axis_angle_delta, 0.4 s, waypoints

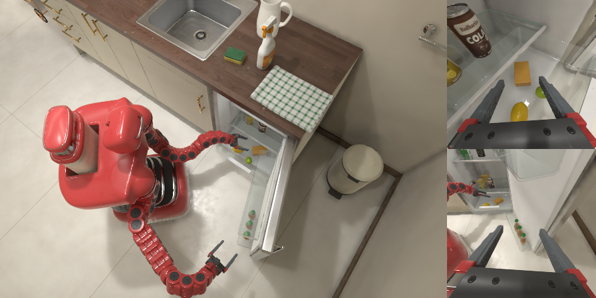R 485 -523 584, 61 54 -58, 62 -78 -8, 80. L 714 172 240, 76 -7 -64, -9 -100 0, 76. Camera 498 -617 2059, 3 39 -92, 99 -15 -4

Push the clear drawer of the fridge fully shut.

right position: 0.0 0.0 0.1
left position: -0.6 -1.4 0.2; rotation: 0.87 0.29 -0.39 6.4; gripper: 4.4
